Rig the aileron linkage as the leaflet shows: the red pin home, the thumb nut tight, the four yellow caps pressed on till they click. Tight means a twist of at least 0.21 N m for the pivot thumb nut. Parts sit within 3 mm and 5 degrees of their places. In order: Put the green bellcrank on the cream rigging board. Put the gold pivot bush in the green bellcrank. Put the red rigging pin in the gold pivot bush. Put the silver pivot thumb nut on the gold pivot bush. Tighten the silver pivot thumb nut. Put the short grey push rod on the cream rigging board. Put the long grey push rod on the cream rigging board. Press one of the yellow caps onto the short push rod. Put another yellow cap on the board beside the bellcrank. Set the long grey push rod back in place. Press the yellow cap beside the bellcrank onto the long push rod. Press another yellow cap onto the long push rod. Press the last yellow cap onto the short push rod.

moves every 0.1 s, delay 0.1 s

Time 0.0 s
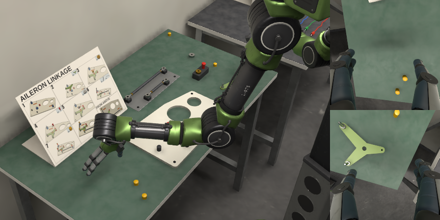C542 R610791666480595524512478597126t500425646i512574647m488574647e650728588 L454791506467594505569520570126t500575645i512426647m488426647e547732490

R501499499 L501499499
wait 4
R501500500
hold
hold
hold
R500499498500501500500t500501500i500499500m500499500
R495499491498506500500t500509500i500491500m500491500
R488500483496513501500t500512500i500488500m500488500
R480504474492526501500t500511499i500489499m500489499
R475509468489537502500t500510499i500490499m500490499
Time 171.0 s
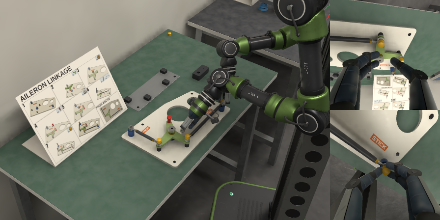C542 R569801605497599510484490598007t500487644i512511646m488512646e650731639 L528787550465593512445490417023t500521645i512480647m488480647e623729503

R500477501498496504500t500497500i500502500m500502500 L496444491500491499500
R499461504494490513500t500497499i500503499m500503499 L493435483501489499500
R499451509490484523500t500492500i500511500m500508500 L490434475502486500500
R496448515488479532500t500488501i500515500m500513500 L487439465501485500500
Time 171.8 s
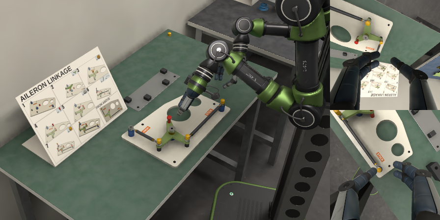C542 R565775612449585487455487588038t500472645i512527646m488527646e672722626 L520750531462593502472491405023t500521645i512480647m488480647e618733517

R474461542528475525500 L471482434496484501500
R471465546537476516500 L473489439496487501500
R470469550542477509500 L476494447497489501500
R470473552545477503500 L482497460498493501500
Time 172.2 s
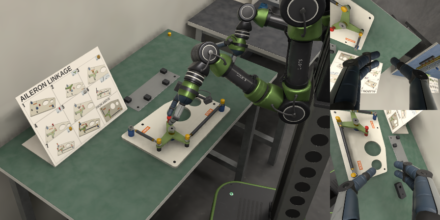C542 R557763624430571491443452567040t500471645i512528646m488528646e669722620 L512744512462592494487488402023t500521645i512480647m488480647e611734523

R471476554546477500500 L489499472498495501500
R473479555546477496500 L494500485
R475481557546477494500
R477484558546476492500 L500500498
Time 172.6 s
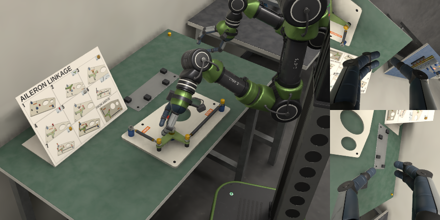C542 R546754645429569510431428509040t500471645i512528646m488528646e652730626 L506743500462592490494486401023t500521645i512480647m488480647e605735524

R479486560545476490500
R482488561544476487500
R484489563543477485500
R487491565541477482500
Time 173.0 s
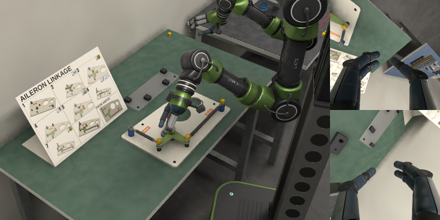C542 R539749665432569525429446454040t500471645i512528646m488528646e642733628 L506743500462592489494486401023t500521645i512480647m488480647e605735524

R489492567539477479500
R491493568533477474500
R493494568526478469500
R495495569517478466500
